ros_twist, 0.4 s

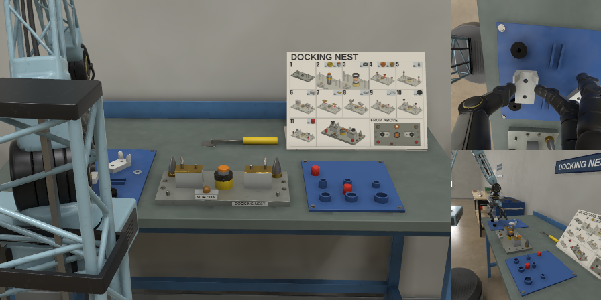R 466 109 65, 0 0 -100, 99 12 0, 33, tips 0 -30 175, 30 101 174, 0 26 177, -30 99 175. Base. Camera -911 -462 750, 91 13 -40, 14 -99 -1

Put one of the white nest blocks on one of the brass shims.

twist: {linear: {x: 0.037, y: -0.190, z: 0.119}, angular: {x: 0.00, y: 0.00, z: 0.00}}
gripper: {position: 0.019}
thumb: {thumb_x: 0.000, thumb_y: 0.000, thumb_z: 0.000}
index: {index_x: 0.000, index_y: -0.005, index_z: 0.003}
middle: {middle_x: 0.000, middle_y: 0.000, middle_z: 0.000}
ring: {ring_x: 0.000, ring_y: -0.008, ring_z: 0.002}
cmd_vel: {linear: {x: 0.000, y: 0.000}, angular: {z: 0.000}}
